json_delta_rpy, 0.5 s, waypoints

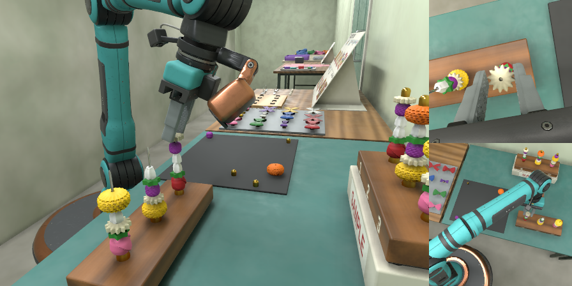R 436 -503 157, -37 6 -93, 16 99 0, 30. Camera 583 -982 301, -15 93 -32, 99 15 -4

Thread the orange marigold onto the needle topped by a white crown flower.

{"arm": {"position": {"x": -0.2, "y": 0.0, "z": -3.6}, "rotation": {"roll": -0.1, "pitch": 0.1, "yaw": -0.4}, "grip": 0.39}}
